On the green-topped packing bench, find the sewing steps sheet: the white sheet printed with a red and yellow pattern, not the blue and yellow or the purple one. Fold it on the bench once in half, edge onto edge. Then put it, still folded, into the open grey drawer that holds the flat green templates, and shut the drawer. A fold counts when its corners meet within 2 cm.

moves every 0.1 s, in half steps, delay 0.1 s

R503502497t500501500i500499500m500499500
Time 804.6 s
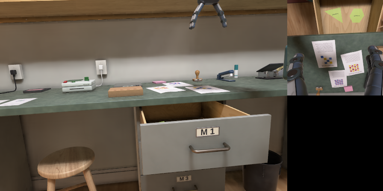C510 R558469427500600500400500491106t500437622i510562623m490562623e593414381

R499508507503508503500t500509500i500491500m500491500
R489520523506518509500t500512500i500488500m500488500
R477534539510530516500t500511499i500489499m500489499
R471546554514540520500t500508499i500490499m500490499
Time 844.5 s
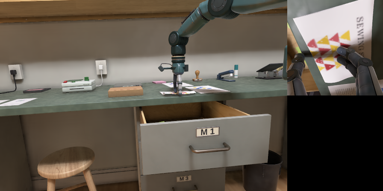C510 R533535452495600498503503600057t500438622i510510623m490509623e568458409

R506498500482498521500
R506498500479496521500
R506500500480496520500
R506500500486498517500
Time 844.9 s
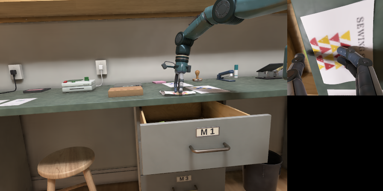C510 R534534453480596483499517598057t500438622i510510623m490509623e574465414

R504500499491500511500
R503502497494500506500
hold
hold
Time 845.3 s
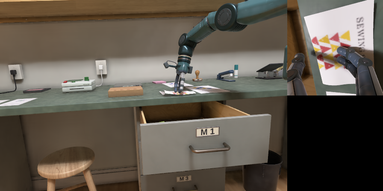C510 R534534453475594478498522598057t500438622i510510623m490509623e576468416

hold
Rt500503500m500502501
Rt500512502m500503501
Rt500513502
Rt500513501m500504502
Rt500512499m500505502
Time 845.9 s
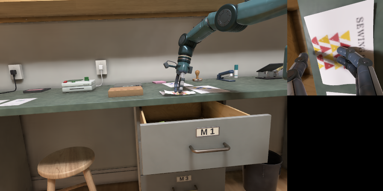C510 R534534453475594478498522598046t500449624i510510623m490509623e576469416

Rt500510499
Rt500506499m500506503
R503502497m500506502
hold
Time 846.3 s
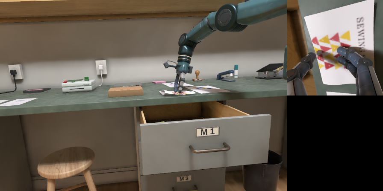C510 R534534453475594478498522598036t500459623i510510623m490509623e576468416

hold
hold
R503504497504500496500
R501504496510502490500
R500504494516502485500m500505502
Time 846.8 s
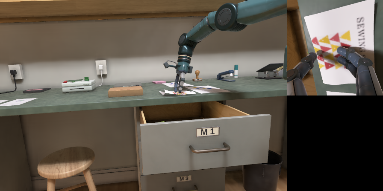C510 R534534453477595480499520598035t500460623i510510623m490510623e574465415

R500504494517502480500
R499504496518502479500m500502501
R499506496518502479500m500500501
R499506496516502482500m500499500
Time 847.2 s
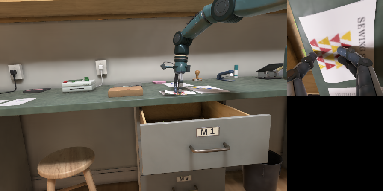C510 R533534452492599493502507600036t500460623i510510623m490510623e568460410

R501504496511502489500
R501502496506500494500
hold
hold
